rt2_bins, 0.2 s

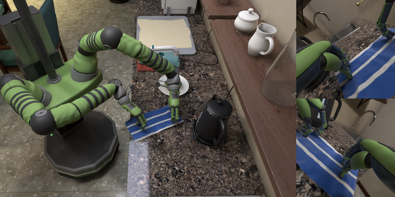R 617 137 23, 31 -2 -95, 95 -6 31, 22, tips 15 22 147, 23 60 144, 6 59 144. L 714 300 23, 24 -19 -95, -74 60 -31, 22, tips 15 -22 147, 23 -59 143, 6 -60 143. Camera 1096 -303 991, -45 47 -76, 72 70 1

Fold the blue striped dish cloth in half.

0 121 131 128 129 128 116 202 128 128 128 128 128 128 128 128 128 129 126 128 128 129 116 206 128 128 128 128 128 128 128 128 128
